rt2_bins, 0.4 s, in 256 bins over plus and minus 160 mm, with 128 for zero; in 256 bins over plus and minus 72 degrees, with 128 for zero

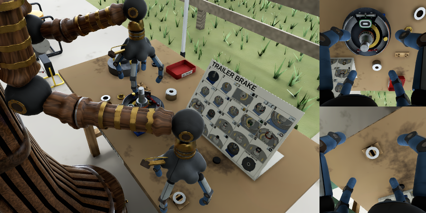R 322 -505 90, 0 0 -100, 96 30 0, 153, tips 0 -90 179, 84 0 179, 0 82 179, -82 0 179. L 451 -74 222, 1 1 -100, -70 72 0, 137, tips 0 79 179, 78 0 179, 0 -78 179, -78 0 180. Base. Camera 22 -794 797, 45 60 -66, 81 -59 0

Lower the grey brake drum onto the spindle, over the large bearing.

0 128 128 122 128 128 122 98 128 138 128 116 128 128 128 117 128 140 128 128 148 187 129 128 128 128 6 128 146 127 146 128 128 128 110 128 110 128 128 128 128 128
